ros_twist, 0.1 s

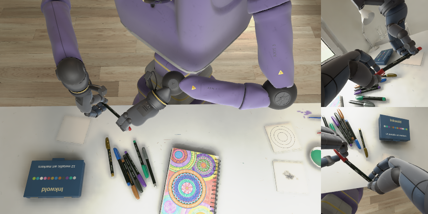R 461 53 866, -65 -2 -76, 76 3 -65, 5, tips 17 28 106, 26 49 107, 7 49 107. L 451 163 862, 35 -24 -91, -93 -5 -35, 7, tips 18 -28 105, 26 -50 106, 7 -50 106. Camera 630 484 1588, -36 -34 -87, -70 72 0

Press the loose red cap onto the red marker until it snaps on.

right_twist: {linear: {x: 0.000, y: 0.000, z: 0.000}, angular: {x: 0.00, y: 0.00, z: 0.00}}
right_gripper: {position: 0.000}
right_thumb: {thumb_x: 0.000, thumb_y: 0.000, thumb_z: 0.000}
right_index: {index_x: 0.000, index_y: 0.000, index_z: 0.000}
right_middle: {middle_x: 0.000, middle_y: 0.000, middle_z: 0.000}
left_twist: {linear: {x: -0.005, y: -0.009, z: 0.008}, angular: {x: 0.34, y: -0.01, z: 0.11}}
left_gripper: {position: 0.000}
left_thumb: {thumb_x: 0.000, thumb_y: 0.000, thumb_z: 0.000}
left_index: {index_x: 0.000, index_y: 0.000, index_z: 0.000}
left_middle: {middle_x: 0.000, middle_y: 0.000, middle_z: 0.000}
